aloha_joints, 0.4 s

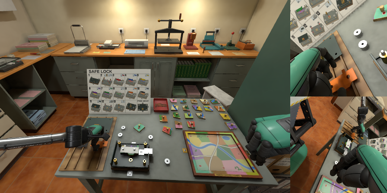R joints 6 55 18 129 105 -105 -48, 296 -260 1082, 0 0 -100, -2 100 0, 0, tips 15 59 118, 24 48 125, 5 40 120, -10 42 60, -21 41 54. L joints 74 71 -107 116 24 -48 82, 442 277 844, 1 0 -100, -100 -9 -1, 30, tips 16 -16 107, 16 -78 108, 6 -44 74, -10 -40 66, -21 -39 60. Torso joints 326. Base. Head 6 34. Camera 110 10 1397, 80 9 -60, 11 -99 -1
[1.290, 1.246, -1.862, 2.028, 0.427, -0.844, 1.429, 0.31, 0.016, -0.016, 0.107, 0.016, -0.078, 0.108, 0.006, -0.044, 0.074, -0.010, -0.040, 0.066, -0.021, -0.039, 0.060, 0.112, 0.957, 0.306, 2.246, 1.832, -1.835, -0.840, 0.00, 0.015, 0.059, 0.118, 0.024, 0.048, 0.125, 0.005, 0.040, 0.120, -0.010, 0.042, 0.060, -0.021, 0.041, 0.054, 0.326, 0.000, 0.000, 0.000, 0.110, 0.591]

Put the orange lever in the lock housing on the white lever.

[1.257, 1.238, -1.865, 1.974, 0.394, -0.794, 1.443, 0.31, 0.016, -0.016, 0.107, 0.016, -0.077, 0.107, 0.006, -0.044, 0.074, -0.010, -0.040, 0.066, -0.021, -0.039, 0.059, 0.112, 0.958, 0.306, 2.247, 1.832, -1.835, -0.839, 0.00, 0.016, 0.055, 0.120, 0.022, 0.043, 0.123, 0.006, 0.045, 0.123, -0.010, 0.042, 0.060, -0.021, 0.041, 0.053, 0.326, 0.000, 0.000, 0.000, 0.110, 0.591]
